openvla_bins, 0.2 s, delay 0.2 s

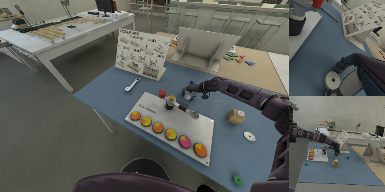R 287 3 640, 0 63 77, -64 -60 49, 44, tips 13 11 104, 20 67 105, 6 69 105, -8 34 55, -18 33 50. Base. Camera 512, 0 -63 -78

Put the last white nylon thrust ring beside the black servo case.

128 128 128 128 128 128 102 128 130 128 128 126 128 128 126 128 128 128 128 128 128 128 128 128 128
